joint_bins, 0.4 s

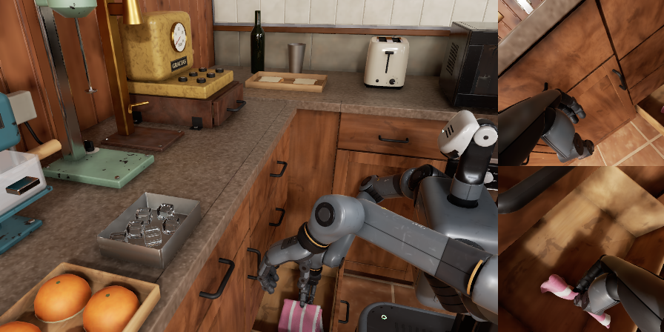R joints 34 53 -77 112 43 -66 162, 435 -104 245, 4 64 -76, 6 -76 -64, 0, tips 15 39 123, 24 52 125, 6 53 124, -13 48 121. L joints 54 130 -28 142 112 -61 44, 428 291 724, -8 0 -100, -100 0 8, 42, tips 17 -17 123, 26 -76 125, 6 -76 125, -15 -76 121. Torso joints 201. Camera 328 882 1301, 27 -85 -44, -96 -29 -1

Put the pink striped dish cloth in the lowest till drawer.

118 140 129 118 129 147 112 0 128 128 128 128 128 128 128 128 128 128 128 128 128 128 128 128 128 128 128 111 128 128 128 128 128 128 128 128 128 128 128 128 128
